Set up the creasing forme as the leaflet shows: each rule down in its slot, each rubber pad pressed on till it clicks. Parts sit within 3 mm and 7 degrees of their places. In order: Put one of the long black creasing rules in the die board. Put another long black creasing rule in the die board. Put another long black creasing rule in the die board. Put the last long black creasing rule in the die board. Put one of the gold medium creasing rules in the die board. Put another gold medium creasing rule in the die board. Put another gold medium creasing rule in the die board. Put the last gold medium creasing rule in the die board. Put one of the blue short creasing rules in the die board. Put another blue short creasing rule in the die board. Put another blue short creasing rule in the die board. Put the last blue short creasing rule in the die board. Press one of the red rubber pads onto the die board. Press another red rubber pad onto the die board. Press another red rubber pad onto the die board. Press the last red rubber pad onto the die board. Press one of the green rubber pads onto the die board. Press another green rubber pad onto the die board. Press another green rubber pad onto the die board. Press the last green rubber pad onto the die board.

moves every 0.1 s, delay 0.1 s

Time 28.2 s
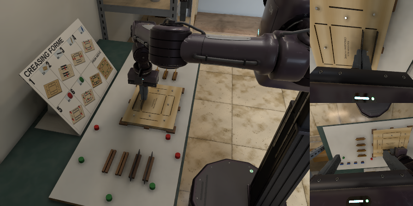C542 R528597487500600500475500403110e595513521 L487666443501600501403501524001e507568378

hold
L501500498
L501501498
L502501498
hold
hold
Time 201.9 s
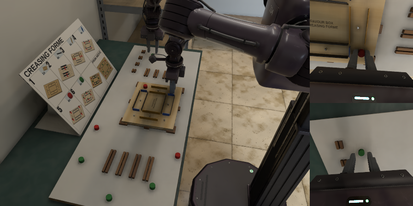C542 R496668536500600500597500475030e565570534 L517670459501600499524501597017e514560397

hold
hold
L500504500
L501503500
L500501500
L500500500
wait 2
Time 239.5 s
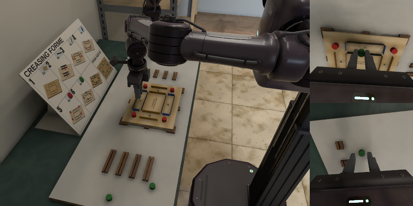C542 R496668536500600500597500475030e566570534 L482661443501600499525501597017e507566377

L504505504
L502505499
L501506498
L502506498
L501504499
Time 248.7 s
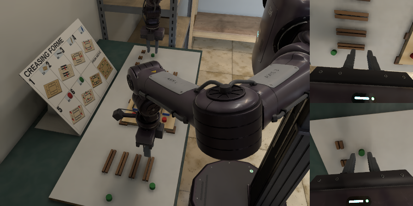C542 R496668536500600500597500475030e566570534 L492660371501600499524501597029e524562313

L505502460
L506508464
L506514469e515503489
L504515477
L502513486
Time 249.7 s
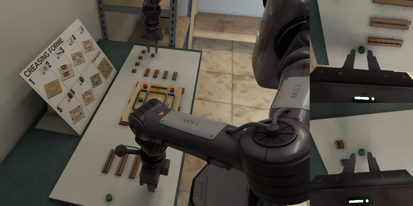C542 R496668536500600500597500475030e565570534 L495670349501600499524501597029e539567299

L501505501
L501505501
L501504500
L501502500
hold
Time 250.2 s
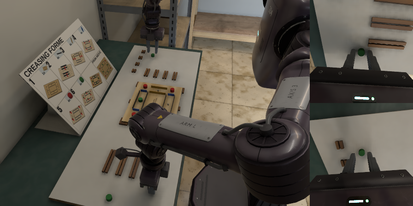C542 R496668536500600500597500475030e565570534 L495673349501600499524501597029e538568300

hold
L501499500500500500470
hold
hold
hold
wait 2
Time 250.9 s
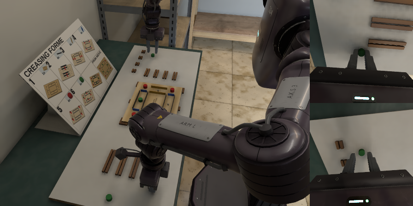C542 R496668536500600500597500475030e565570534 L495673349501600499524501597017e538568300

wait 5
L501499501
hold
hold
hold
L502495500
L502489500
L502482502
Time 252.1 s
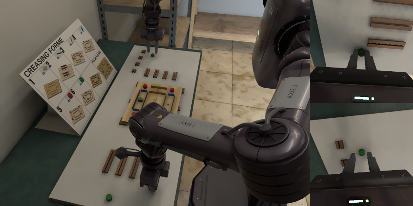C542 R496668536500600500597500475030e565570534 L495672350501600499524501597017e538568300

L502478506
L503477516
L505479526
L507487533
L508495536
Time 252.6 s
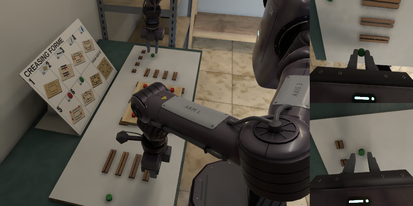C542 R496668536500600500597500475030e565570534 L496661356501600499524501597017e537565301

L509499536
L509499536
L508500536
L507500535
L507499535
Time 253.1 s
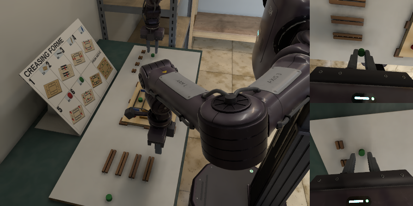C542 R496668536500600500597500475030e565570534 L501660377501600499524501597017e524565312

L508499536e478497530
L508499536
L507499535
L507499536
L507499537
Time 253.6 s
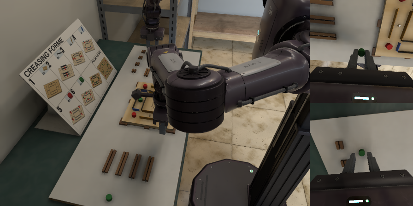C542 R496668536500600500597500475030e565570534 L505660397501600498524501597017e513564329

L506500536
L505499536
L506499535e491497538
L507500534e493490538
L507499534
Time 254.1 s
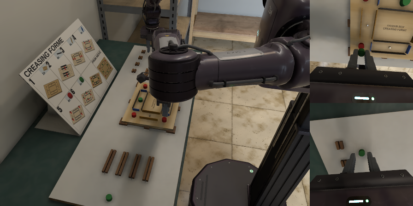C542 R496668536500600500597500475030e565570534 L508660418501600498524501597017e506565349

L507500534
L506503529
L504506522
L504507516
L503505511e501502514
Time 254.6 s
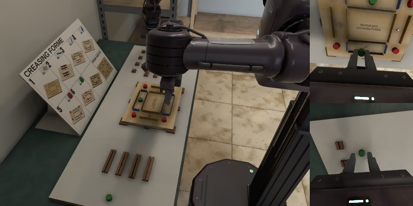C542 R496668536500600500597500475030e565569534 L511662435501600498524501597017e505565367

L502505505
L502505500
L501505498
L500505497
L501503498
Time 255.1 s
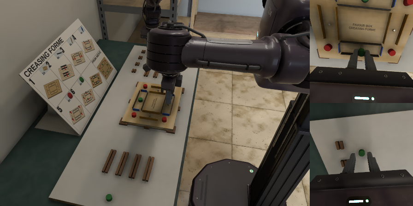C542 R496668536500600500597500475030e566570534 L512665438501600499524501597017e506567371

L501502499
hold
L501501499
hold
hold
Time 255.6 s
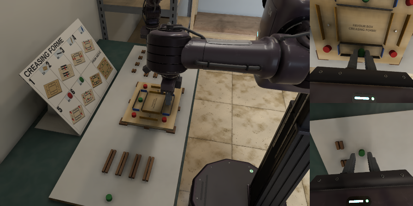C542 R496668536500600500597500475030e566570534 L512667438501600499524501597017e506568371

hold
hold
hold
L501499498
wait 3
L500501498
L500502498
hold
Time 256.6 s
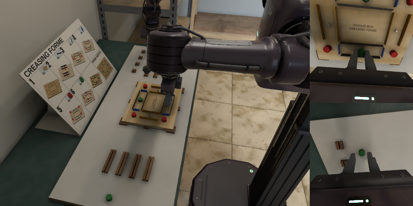C542 R496668536500600500597500475030e566570534 L512667438501600499524501597017e506568370

L501500498
L501501498
L501502499
L501503499
hold
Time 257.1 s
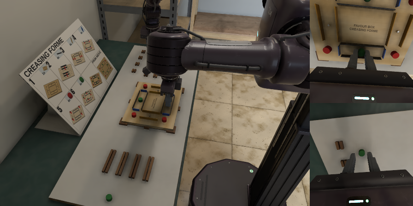C542 R496668536500600500597500475030e566570534 L512668437501600499524501597017e506568370

L501502498
L500501498
hold
hold
L500501498
L501502498
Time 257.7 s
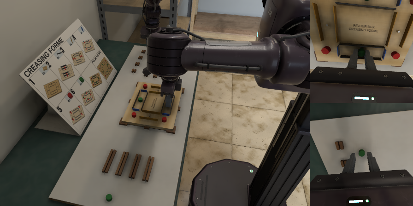C542 R496668536500600500597500475030e566570534 L512669437501600499525501597017e506569370

L501504498
L501504498
L501505498
L501506498
hold
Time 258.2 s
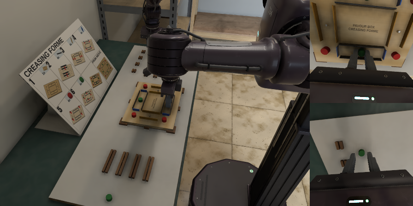C542 R496668536500600500597500475030e565570534 L512670438501600499524501597017e506569370

hold
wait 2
L501505498
L501503498
L501502498
L501501498
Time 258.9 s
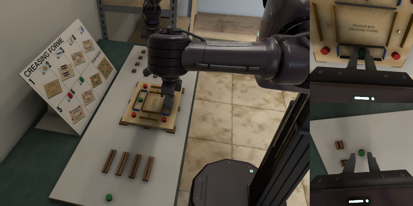C542 R496668536500600500597500475030e565570534 L512670438501600499524501597017e506570371

hold
hold
L501501498500500500509
hold
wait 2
L501500498
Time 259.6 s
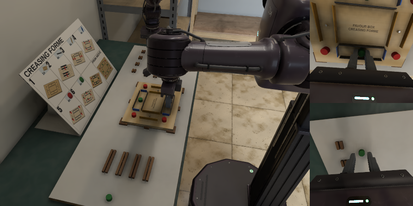C542 R496668536500600500597500475030e566570534 L512670438501600499524500597017e506570370

L501499498499500500509
L501498498
L500497498
L500496498500500500509
hold
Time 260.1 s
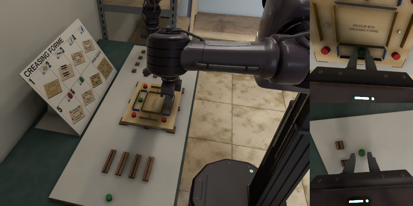C542 R496668536500600500597500475030e566570534 L512669437501600498525501597018e506569371

L501497499501500501509
hold
L501498499500500500500
hold
hold
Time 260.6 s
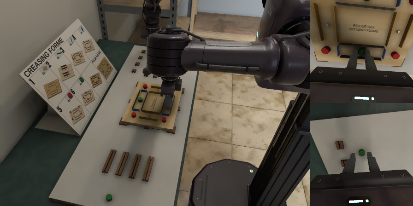C542 R496668536500600500597500475030e566570534 L512669437501600499524501597018e506569370

L501499499500500500514
L501499499500500500506
L501499498500500500497
hold
hold
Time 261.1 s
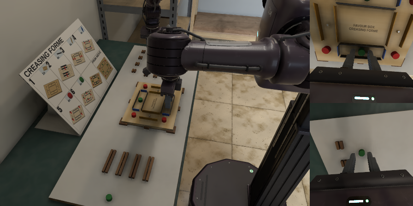C542 R496668536500600500597500475030e566570534 L512669437501600499524501597031e506569370

L501500499
hold
L501500499500500500497
hold
hold
L501499499500500500496
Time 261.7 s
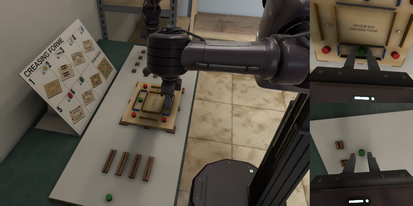C542 R496668536500600500597500475030e566570534 L512669437501600498524501597028e506569370

hold
hold
hold
L500494498
L500488498500500501506
L500485496500499500500
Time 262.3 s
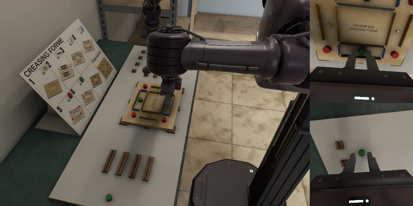C542 R496668536500600500597500475030e566570534 L511667437501600498524501597024e506568370

L498485493501497500500
L492487482501492500500
L487489471500487500500e500486475
L484493466500484500500e502483474
L483498464500483500500
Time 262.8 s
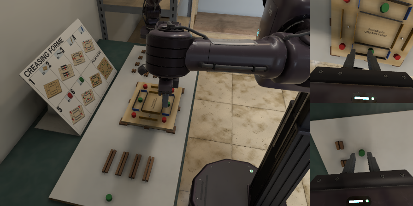C542 R496668536500600500597500475030e565570534 L507660428500600499509501600030e505563362

L484500463500483500500
L484499463500483500500
L483499462500483500500
L482499461500483500500e508498472
L482499461500483500500
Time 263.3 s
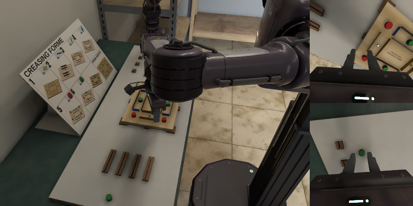C542 R496668536500600500597500475030e566570534 L497660408501600500476501597030e508562343

L482499462500482500500
L484500462500482500500
L483499463499483500500
L482499462499483500500
L483499462500483500500
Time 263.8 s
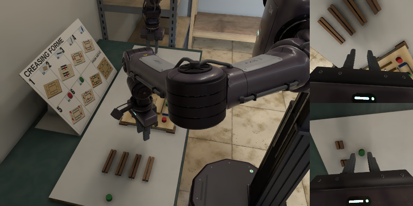C542 R496668536500600500597500475030e565569534 L486660387501600500445501584030e514562327

L483499463500483500500
L484499464500483500500e509500488
L484500464500483500500
L483500465500483501500
L484500466500482500500
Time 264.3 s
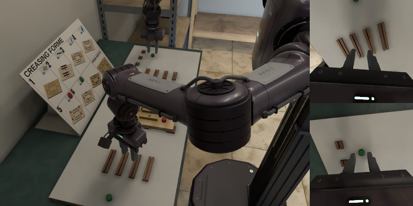C542 R496668536500600500597500475030e566570534 L476660367502600500421501561030e521563316

L486500466500483500500
L486500467500483500500
L486501468499483500500
L487508469499487500500e498502502
L488515472500491501500
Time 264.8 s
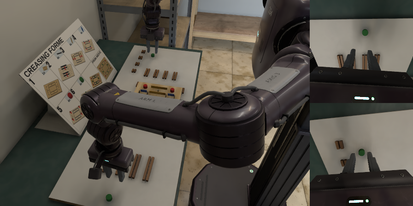C542 R496668536500600500597500475030e566570534 L466661349502600501405501532030e525564312

L490516479500494501500
L495514486500497500500
L499510494
L501507499
L501505501
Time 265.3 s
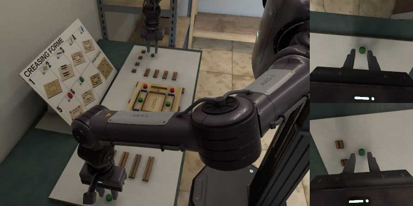C542 R496668536500600500597500475030e566570534 L462669340502600501403501525030e524567312

L501504501
L501504501
L501505500
L501506500
L501505501
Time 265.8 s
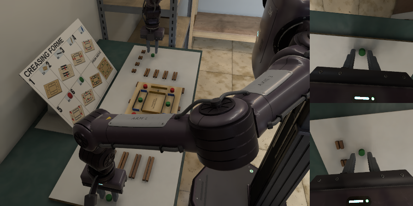C542 R496668536500600500597500475030e566570534 L462672341501600501403501525030e523568313

L501502500
hold
hold
L502499500500500500470
hold
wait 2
